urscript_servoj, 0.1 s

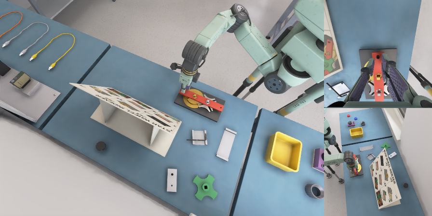R joints 84 107 -75 106 -69 99 84, 628 -208 76, 0 1 -100, -85 -53 0, 18. Torso joints 571. Base. Camera 942 94 776, -21 -34 -92, -87 49 2
servoj([1.4633, 1.8601, -1.3052, 1.8559, -1.2091, 1.7283, 1.4727])
rq_move(216)
set_torso([0.571])
set_base([0.000, 0.000, 0.0000])

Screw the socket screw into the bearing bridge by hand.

servoj([1.4567, 1.8253, -1.2833, 1.8563, -1.2337, 1.7615, 1.1858])
set_base([0.000, 0.000, -0.0005])
